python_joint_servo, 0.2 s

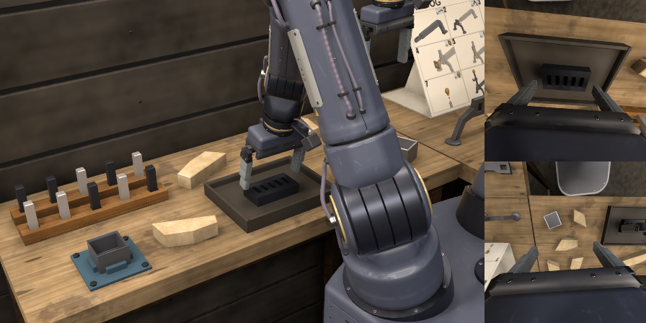R joints -11 10 6 99 -21 77 22, 403 -191 229, 0 0 -100, 0 100 0, 110. L joints -31 30 -12 119 -36 29 44, 425 94 58, 25 -2 -97, 10 99 1, 110. Torso joints 455. Base. Camera -380 748 644, 71 -52 -47, -60 -80 -3
right.servo_j([-0.184, 0.179, 0.101, 1.732, -0.362, 1.349, 0.386])
right.gripper.move(0.110)
left.servo_j([-0.543, 0.519, -0.206, 2.076, -0.632, 0.507, 0.770])
left.gripper.move(0.110)
torso.move(0.455)
base.move(0.000, 0.000, 0.000)

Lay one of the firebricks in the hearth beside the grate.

left.servo_j([-0.544, 0.489, -0.194, 2.058, -0.608, 0.558, 0.760])
